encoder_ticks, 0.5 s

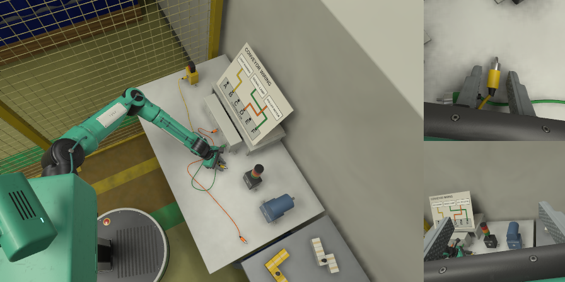R joints 47 46 8 142 -108 82 32, 465 -245 660, 81 57 -15, 56 -83 -10, 110. L joints 49 51 -84 82 54 -21 17, 663 312 16, 56 -31 -76, -48 -88 1, 32. Torso joints 779. Base. Camera 468 -140 1460, 10 38 -92, 99 -16 5
2583,2573,2137,3661,824,2979,2409,110,2603,2627,1091,2976,2667,1810,2239,32,779,0,0,2048

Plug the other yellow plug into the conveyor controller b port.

2583,2572,2137,3661,824,2979,2409,110,2603,2626,1090,2976,2669,1809,2239,0,779,0,0,2048
